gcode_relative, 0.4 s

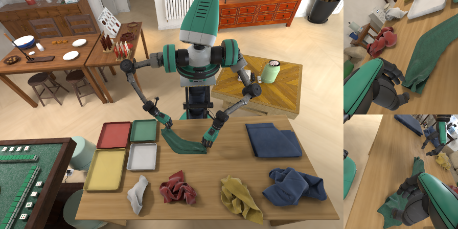R 353 -261 73, 0 0 -100, 35 94 0, 31, tips 15 24 124, 21 70 125, 4 70 125, -13 71 122, -28 73 110. L 516 23 78, 0 0 -100, -71 70 0, 26, tips 15 -26 124, 21 -68 125, 4 -68 125, -12 -68 122, -28 -70 109. Base. Camera 1068 -118 1108, -61 -8 -79, -1 100 -9

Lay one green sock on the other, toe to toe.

T1 G91 G1 X3.6 Y-3.9 Z-0.6 A0.1 B0.0 C-10.4 S38.1
T2 G91 G1 X0.0 Y0.0 Z0.0 A0.0 B0.0 C0.0 S26.6
